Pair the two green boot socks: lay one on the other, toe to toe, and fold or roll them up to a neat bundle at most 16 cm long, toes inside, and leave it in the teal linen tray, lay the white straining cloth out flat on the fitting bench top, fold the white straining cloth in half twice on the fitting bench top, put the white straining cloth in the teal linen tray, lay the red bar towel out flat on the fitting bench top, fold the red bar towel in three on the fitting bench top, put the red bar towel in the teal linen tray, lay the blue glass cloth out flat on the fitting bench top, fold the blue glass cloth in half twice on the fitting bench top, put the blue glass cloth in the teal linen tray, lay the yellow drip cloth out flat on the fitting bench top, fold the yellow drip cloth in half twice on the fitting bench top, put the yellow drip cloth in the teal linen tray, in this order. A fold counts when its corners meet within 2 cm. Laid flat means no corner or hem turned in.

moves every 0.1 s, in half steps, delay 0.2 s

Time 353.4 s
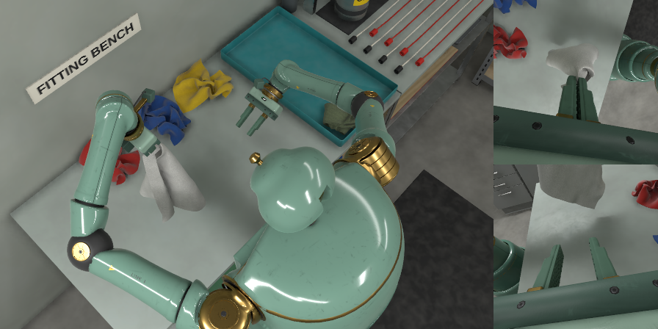C561 R503843469439548436427499569037e600803463 L446778414515597519571502430002e434756343

hold
hold
hold
hold
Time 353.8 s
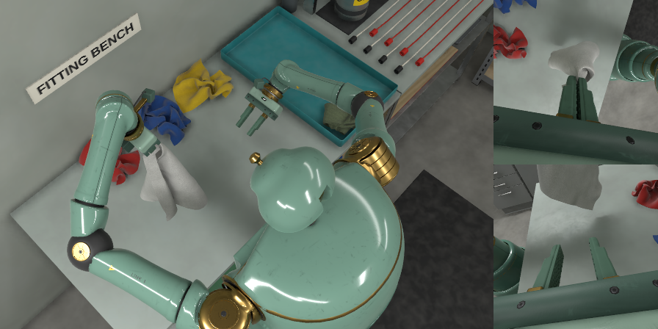C561 R503843469439548436427499569037e600803463 L446778414515597519571502430002e434756343

hold
R506504501498502501500 L508498507500496500500
R508502501498504501500 L508498511500490500500
R510502500498504501500 L508498517500484500500
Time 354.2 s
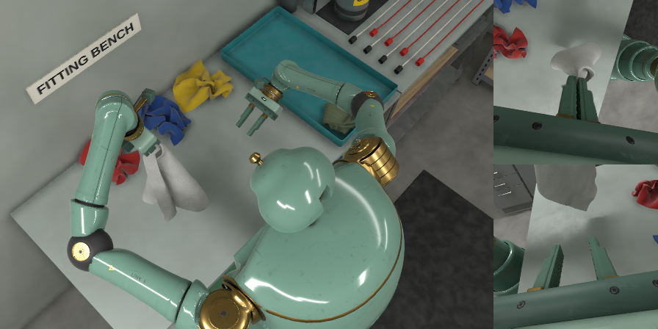C561 R503843469439548436427499569037e600803463 L446778414515597519571502430002e434756343

R513504500498506501500 L507500520500480500500
R513504500498508501500 L510498523500476500500
R511504502498508501500 L512498526500472500500
R511504502498510501500 L515496526500472500500
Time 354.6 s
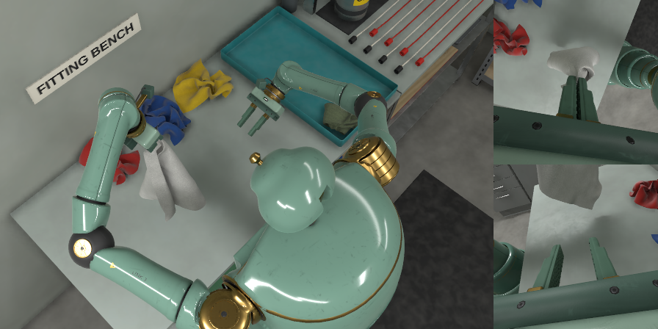C561 R505843469437547438430499571037e603803462 L446777416513597520579502438002e435755345

R514504502498510501500 L512498526500472500500
R514502502497508502500 L511498524502472499500
R512502503497508502500 L512498523502472499500
R511502502497508502500 L512496523500472500500
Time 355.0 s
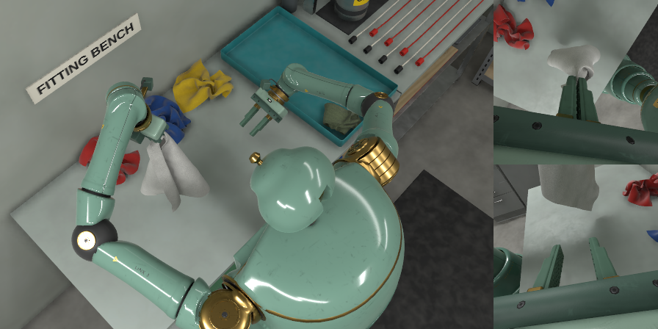C561 R506843469432546443435499576037e608803461 L448777421509597522590502455002e437753348

R513502500498510501500 L511494524500472500500
R513502500498510501500e488498507 L512496526501474502500
R513502500498508501500 L512500523501474502500
R511502502497508502500 L511500522500472500500
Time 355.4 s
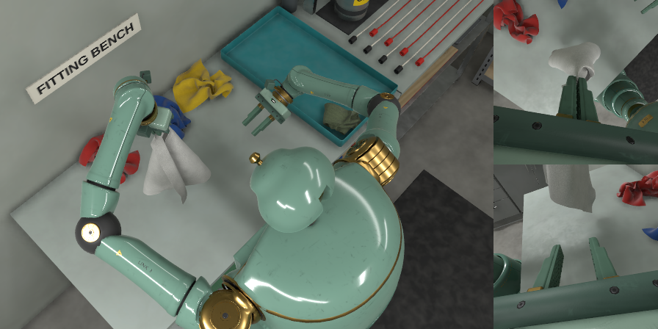C561 R508842469428544447440499580037e612802460 L449776426505597524597501475002e440750351

R513504500497508502500 L511498522500472500500
R513506500498508501500 L512498523502472499500e488516487
R511504502498508501500 L512500523502472499500
R510504503498510501500 L511500522500472500500
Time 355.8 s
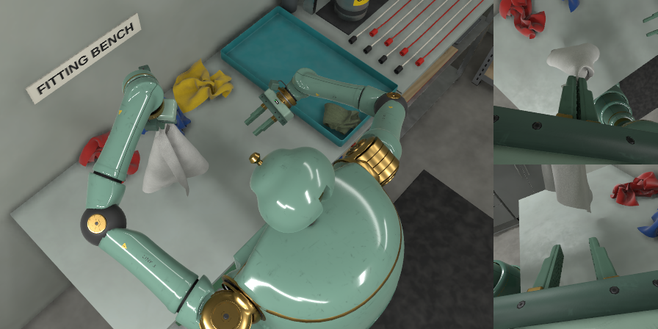C561 R509841469424543451446499584037e616801459 L451776430499597524600502496002e443747354

R511506502498510501500 L511498522500472500500
R512504499498508501500 L514496522500474500500
R512504499498508501500 L513500520500474500500
R513504500498508501500 L513500520501472502500
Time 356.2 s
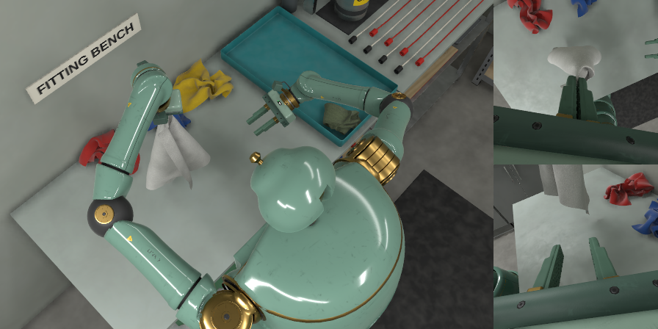C561 R510841469420542457452499588037e619800458 L452776434495597524599501517002e446745358

R513504500498508501500 L512500519501472502500
R513506500498508501500 L512498519500472500500
R513506500498508501500 L512498519500472500500
R513504500497508500500 L512500519500472500500
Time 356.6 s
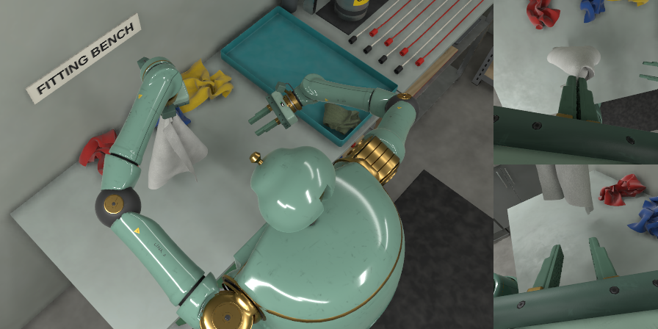C561 R511840469417541461457499590037e623799457 L454776438489597522593502536002e451742361

R514506499497508500500 L512500519502472499500
R516506501498508501500 L510498517502472499500
R516506501498508501500 L512498516500474500500
R513506500498508501500 L512498516500474500500
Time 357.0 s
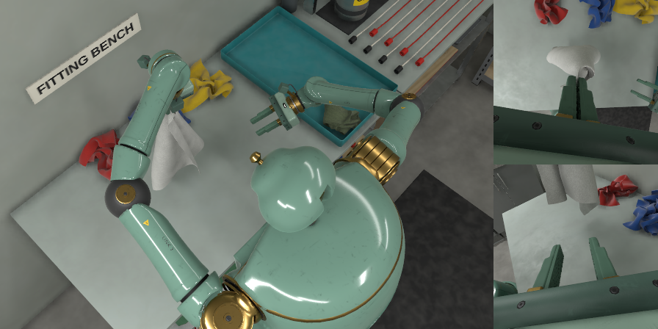C561 R512840469415541467463499593037e626797456 L455776441485597519583502555002e456740365

R513504500498508501500 L512498516500472500500
R514506499497508500500 L512500516500472500500
R514504499497508500500 L512500516501472502500
R513504500498508501500 L511500514501472502500
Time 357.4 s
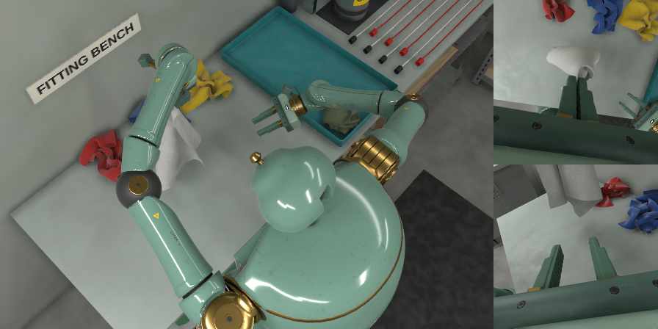C561 R513840469412540472469499595037e629796454 L457776444482597516570501571002e462738369

R513504500498508501500 L511500514500474500500
R513504500497508500500 L511498514500476500500
R514506499497506500500 L510498513500478500500
R516510498497504500500 L508500511500482500500
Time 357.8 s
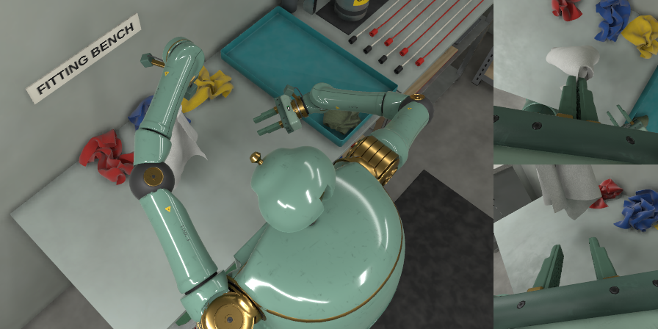C561 R513839469411539478476499597037e631795453 L459776447479597512554501584002e468737373

R516510498497504500500 L506500508500488500500
L505500506500494500500
R512508499
hold
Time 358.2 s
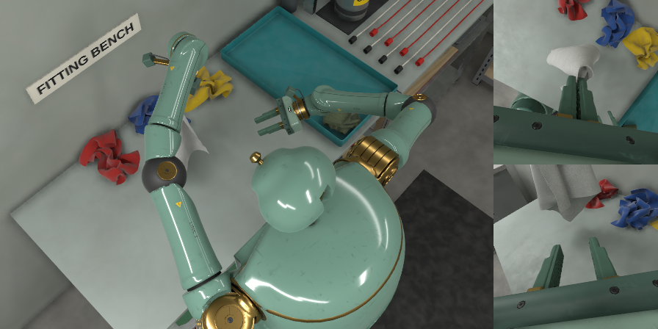C561 R514839469410539481480500598037e632794453 L460776448478597509542501591002e474737376

hold
hold
hold
R512506499
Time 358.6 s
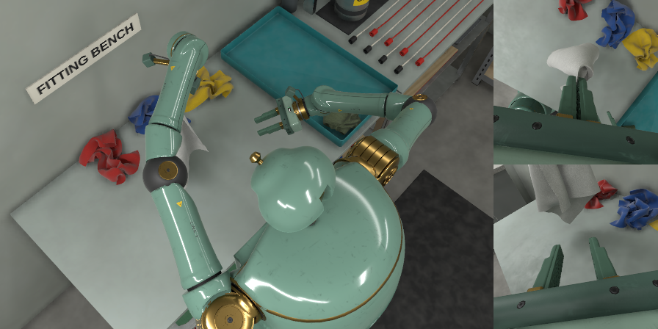C561 R514839469410539482480499598037e632795453 L460776449478597509542501591002e474737376

R512504499
hold
hold
hold
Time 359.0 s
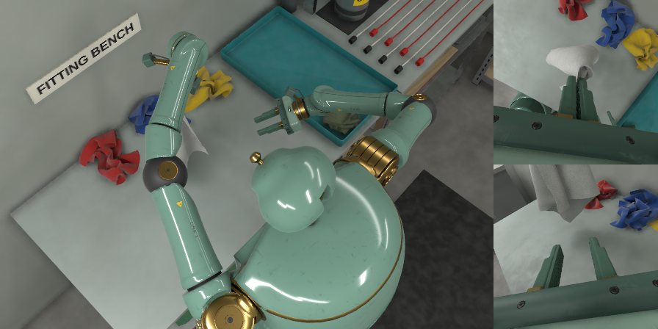C561 R514838469410539482480499598037e632794453 L460776449478597509542501591002e474737376

R511508502
hold
hold
hold
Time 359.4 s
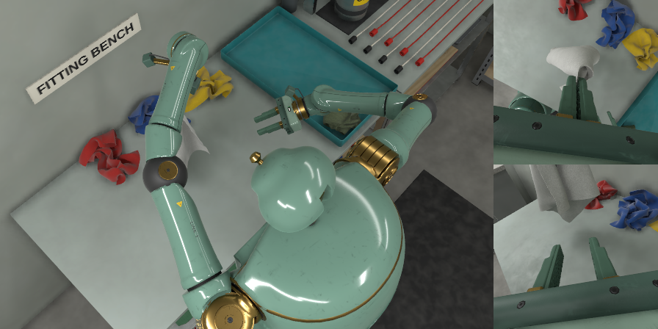C561 R513838469410539482480499598037e632794453 L460776448478597509542501591002e474737376

R513506498
hold
hold
hold
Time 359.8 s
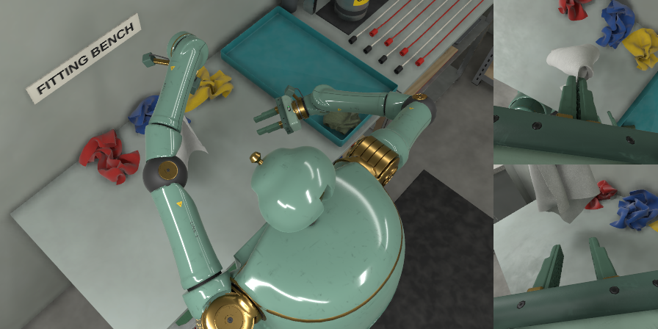C561 R513838469410539482480499598037e632794453 L460776449478597509542501591002e474737376

hold
hold
hold
hold
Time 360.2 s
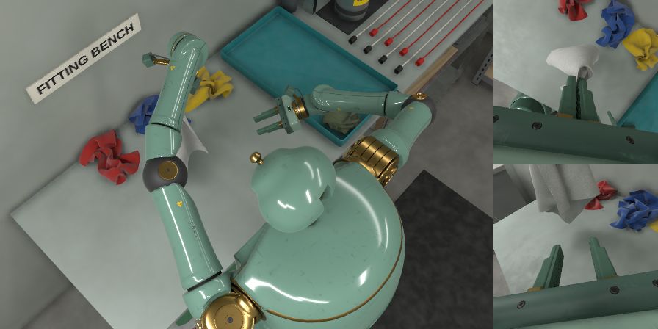C561 R513838469410539482480499598037e632794453 L460776449478597509542501591002e474737376

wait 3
R513510498 L502500503500498500500
R508514491496504498500 L500500503500496500500
R502514489496508498500 L496498501498492501500
R496506488498512501500 L488498497498488501500
R496506488498516501500 L485500494500486500500
R502504496500516503500 L486500495500486500500
